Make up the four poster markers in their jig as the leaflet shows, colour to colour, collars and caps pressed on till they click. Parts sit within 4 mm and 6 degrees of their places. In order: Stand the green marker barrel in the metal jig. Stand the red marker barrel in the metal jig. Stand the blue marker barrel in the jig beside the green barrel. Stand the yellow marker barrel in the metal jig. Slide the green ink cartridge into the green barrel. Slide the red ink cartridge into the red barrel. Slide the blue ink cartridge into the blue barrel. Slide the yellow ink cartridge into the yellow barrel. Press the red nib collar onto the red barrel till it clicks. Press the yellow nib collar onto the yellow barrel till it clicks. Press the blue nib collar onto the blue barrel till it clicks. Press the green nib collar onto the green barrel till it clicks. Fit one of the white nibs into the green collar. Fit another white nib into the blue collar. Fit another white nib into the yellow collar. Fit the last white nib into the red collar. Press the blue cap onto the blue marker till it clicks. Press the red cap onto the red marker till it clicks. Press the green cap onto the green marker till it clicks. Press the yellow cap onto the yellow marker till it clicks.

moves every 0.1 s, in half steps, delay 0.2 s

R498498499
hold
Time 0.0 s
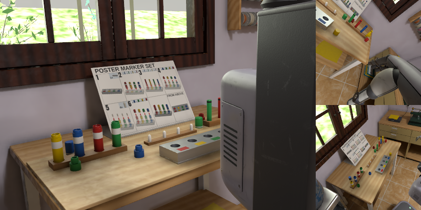C512 R641528464499600500475500597081t513490603i518589604m503589605r489590602e600462392

Ri501500500r500491501
Rm501500500r500464495
Ri502500500m502500500r502446473
Rr502455456
Rr502479460
Rr501496477
hold
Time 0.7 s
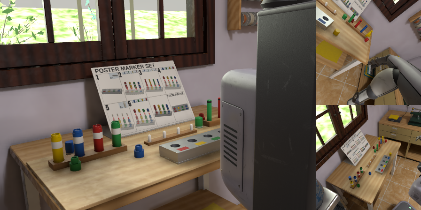C512 R641528464499600500475500597081t513490603i519589604m505589605r491537579e600462392

Rr500500497
B500500504
B499499513
B497498525
B496498537
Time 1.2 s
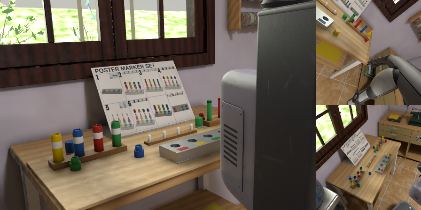C512 R640528465499600500475500597081t513489603i520589604m505589605r492534556e600462393

B495497548
B494496558
B493495566
B493495571
B493495574
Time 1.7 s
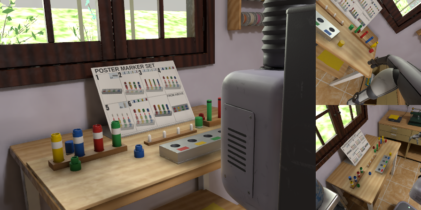C512 R623528476499600500460500592081t513489603i520589604m505589605r491534556e594462398

B492495575
B492495574
B493495570
B494495565
B494496557
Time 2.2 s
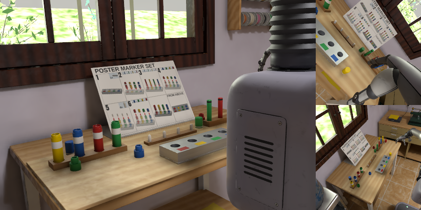C512 R587528488499600500436500577081t513489603i520589604m505589605r491534556e581462406

B495497547
B496498536
B497499525
B499499512
hold
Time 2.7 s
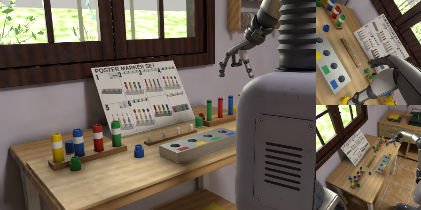C512 R561528491500600500422500563081t513489603i520589604m505589605r491534556e571462409

hold
hold
hold
B500500502
B499499510
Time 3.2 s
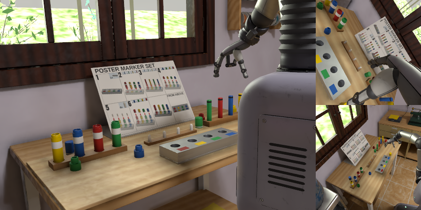C512 R558528491499600500421500561081t513489603i520589604m505589605r491534556e570462409

B498498523
B497497536
B496496548
B495495559
B494494567
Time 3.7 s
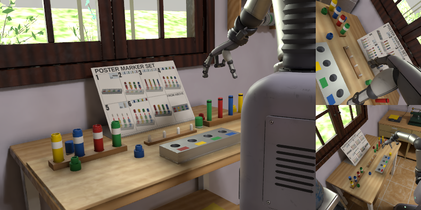C512 R547528491499600500416500554081t513489603i520589604m505589605r491534556e566462410

B494494571
B494494573
B494494571
B495494567
B495495560
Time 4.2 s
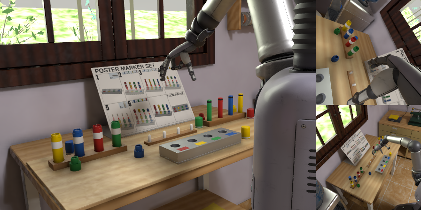C512 R512528483500600499405500530081t513489603i520589604m505589605r491534556e553462411

B496496550
B497497538
B498498525
hold
hold
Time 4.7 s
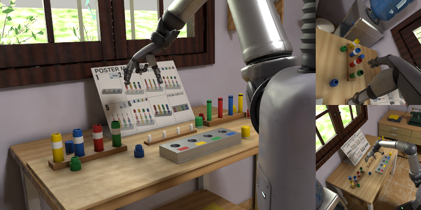C512 R488528472500600499401500512081t513489603i520589604m505589605r491534556e541462408

hold
hold
hold
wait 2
R499500497e500490504
Re501484507
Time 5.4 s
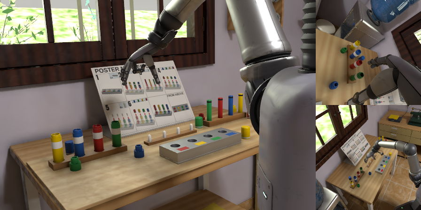C512 R487528472500600499401500511081t513489603i520589604m505589605r491534556e540462408

Re501476512
Re500472513
R501500498e502468514
Re500464518
Re501462521
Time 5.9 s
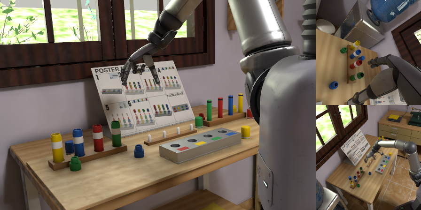C512 R487528472500600499401500511081t513489603i520589604m505589605r491534556e541459410

Re501460523
Re503460524
Re502460526
Re504460527
Re503462529
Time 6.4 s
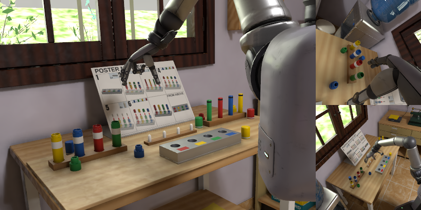C512 R487528472500600499401500511081t513489603i520589604m505589605r491534556e541451414

Re503464529
Re503466529
Re504470527
Re503474524
R499496497e503478520
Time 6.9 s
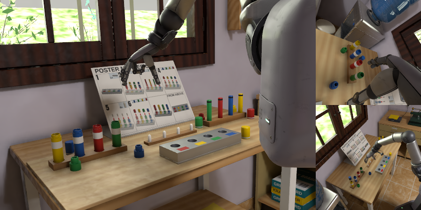C512 R488528472500600499401500511081t513489603i520589604m505589605r491534556e541442420

Re502482517
hold
Re502492510
hold
hold
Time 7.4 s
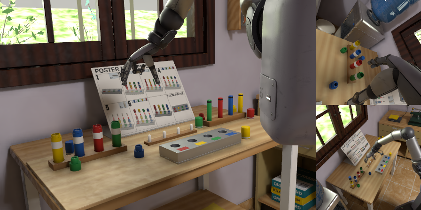C512 R487528472500600499401500511081t513489603i520589604m505589605r491534556e542438424

hold
Rt500501500i500499500m500499500
R494502503500504500500t500509501i500488501m500491500
R484510510500510500500t500511501i500485501m500488500e478508504
R470520518500516500500t500515501i500487500m500488500e461516506
R460528524500522500500t500508500i500496500m500489500e451522511
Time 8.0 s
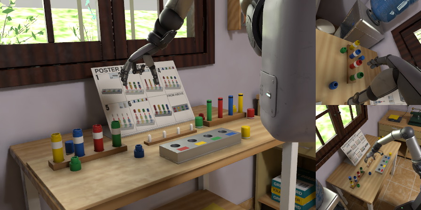C512 R487528472500600499401500511081t513492604i520586605m505587605r491534556e542437424

R449538532500528500500t500505500i500497500m500495500
R442546537502532501500i500499500m500499500
R438552542502536501500t500507500i500495500m500499500r500500499
R437552544502538501500t500501500i500499500m500499500r501500500
R438552540502538501500t500507500i500497500m500496500r500500499
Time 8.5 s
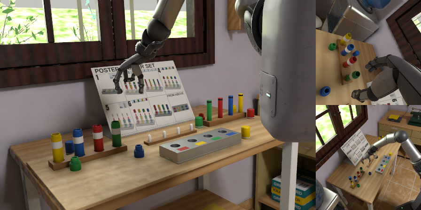C512 R477536479500600499405500530055t513505604i520573605m505574605r491534556e532443427

R444552534502536501500t500499500i500501500m500499500r500500501
R457552525502532501500
R470554518502528501500
R483550511500524500500
R490544506500520500500
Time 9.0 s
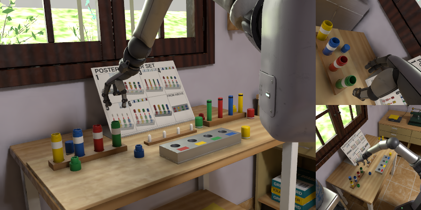C512 R465548487500600500416500554050t513508605i520571605m505572605r492534556e518454430

R495534502502516501500
R498524499502510501500
R501512498502506501500
R501504498
hold
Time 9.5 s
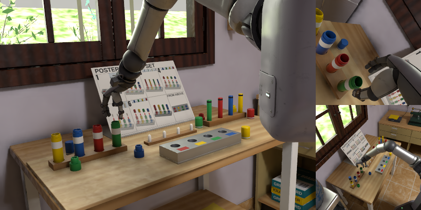C512 R463557488500600500424500565051t513508604i520571605m505572605r492534556e514461432

hold
R501498498
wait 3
R500496496
hold
hold
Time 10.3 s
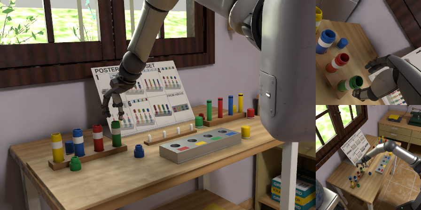C512 R463557488500600500424500565051t513508604i520571605m505572605r492534556e515461433

hold
R504508497t500502500i500497500m500497500
R506520497t500507500r500500499
R508530497t500502500
R506536497t500508499i500496500m500496499
R505532498t500498500i500499500m500499500
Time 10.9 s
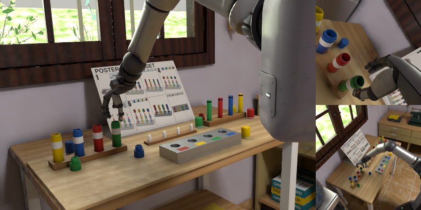C512 R463558488500600500424499565048t513509605i520570605m505570605r492534556e516462434

R503526499t500498500
Ri500502500
R501506498i500501500m500501500
hold
hold
